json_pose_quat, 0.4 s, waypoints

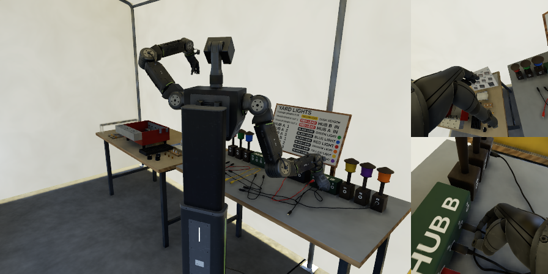R 346 -533 856, 56 9 -83, -52 -74 -43, 0, tips 14 29 90, 16 44 91, 6 37 55, -8 34 50, -18 33 45. L 477 307 1465, 0 0 -100, -100 0 0, 81, tips 13 10 103, 18 -89 104, 3 -90 105, -11 -90 102, -24 -88 86. Base. Camera -1210 -462 1570, 89 37 -28, 38 -92 0
{"right": {"position": [0.346, -0.533, 0.856], "rotation": [0.147, -0.896, 0.332, -0.256], "gripper": 0.000, "thumb": [0.014, 0.029, 0.090], "index": [0.016, 0.044, 0.091], "middle": [0.006, 0.037, 0.055], "ring": [-0.008, 0.034, 0.050], "little": [-0.018, 0.033, 0.045]}, "left": {"position": [0.477, 0.307, 1.465], "rotation": [0.000, 0.707, -0.707, 0.001], "gripper": 0.081, "thumb": [0.013, 0.010, 0.103], "index": [0.018, -0.089, 0.104], "middle": [0.003, -0.090, 0.105], "ring": [-0.011, -0.090, 0.102], "little": [-0.024, -0.088, 0.086]}, "base": [0.000, 0.000, 0.000]}

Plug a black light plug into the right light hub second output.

{"right": {"position": [0.356, -0.538, 0.856], "rotation": [0.147, -0.896, 0.331, -0.257], "thumb": [0.016, 0.039, 0.085], "index": [0.018, 0.034, 0.086], "middle": [0.006, 0.038, 0.053], "ring": [-0.009, 0.036, 0.048], "little": [-0.017, 0.034, 0.044]}, "left": {"position": [0.479, 0.306, 1.465], "rotation": [0.000, 0.707, -0.707, 0.000]}}
